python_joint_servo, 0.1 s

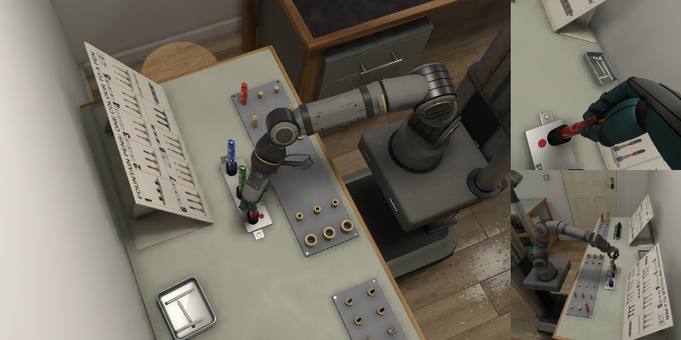R joints -22 19 -31 87 40 52 -55, 561 46 963, -1 0 -100, 86 52 -1, 3, tips 11 30 104, 19 47 106, 3 45 105. Torso joints 433. Base. Camera 776 476 2148, -19 -39 -90, -92 38 3
arm.servo_j([-0.387, 0.338, -0.543, 1.518, 0.707, 0.901, -0.956])
arm.gripper.move(0.003)
arm.move_thumb(0.011, 0.030, 0.104)
arm.move_index(0.019, 0.047, 0.106)
arm.move_middle(0.003, 0.045, 0.105)
torso.move(0.433)
base.move(0.000, 0.000, 0.000)

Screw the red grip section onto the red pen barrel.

arm.servo_j([-0.704, 0.283, -0.764, 1.629, 0.386, 0.684, -0.301])
arm.gripper.move(0.000)
arm.move_thumb(0.015, 0.043, 0.100)
arm.move_index(0.017, 0.036, 0.101)
arm.move_middle(0.004, 0.042, 0.103)
